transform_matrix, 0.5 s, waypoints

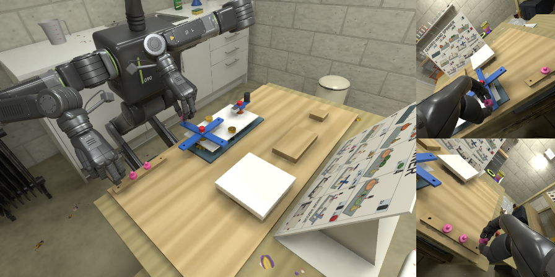R 395 -370 74, 0 0 -100, 100 0 0, 11, tips 16 35 123, 23 59 124, 5 63 124, -10 43 56, -22 41 51. L 369 -98 108, 0 0 -100, -100 1 0, 12, tips 15 -34 124, 23 -62 125, 5 -61 124, -10 -43 56, -22 -42 51. Base. Camera 879 -467 519, -57 52 -64, 72 69 -8
right matrix: 0.002 1.000 0.002 0.395 1.000 -0.002 -0.003 -0.370 -0.003 0.002 -1.000 0.074; gripper: 0.011; thumb: 0.016 0.035 0.123; index: 0.023 0.059 0.124; middle: 0.005 0.063 0.124; ring: -0.010 0.043 0.056; little: -0.022 0.041 0.051
left matrix: -0.005 -1.000 0.000 0.369 -1.000 0.005 0.000 -0.098 0.000 0.000 -1.000 0.108; gripper: 0.012; thumb: 0.015 -0.034 0.124; index: 0.023 -0.062 0.125; middle: 0.005 -0.061 0.124; ring: -0.010 -0.043 0.056; little: -0.022 -0.042 0.051
base: 0.000 0.000 0.000

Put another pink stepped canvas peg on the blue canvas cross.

right matrix: 0.001 1.000 0.000 0.453 1.000 -0.001 -0.003 -0.288 -0.003 0.000 -1.000 0.105; gripper: 0.000; thumb: 0.017 0.056 0.115; index: 0.022 0.050 0.121; middle: 0.005 0.050 0.119; ring: -0.010 0.044 0.055; little: -0.021 0.041 0.052
left matrix: -0.005 -1.000 -0.001 0.370 -1.000 0.005 -0.001 -0.097 0.001 0.001 -1.000 0.108; gripper: 0.000; thumb: 0.017 -0.055 0.116; index: 0.022 -0.051 0.121; middle: 0.005 -0.052 0.120; ring: -0.010 -0.044 0.055
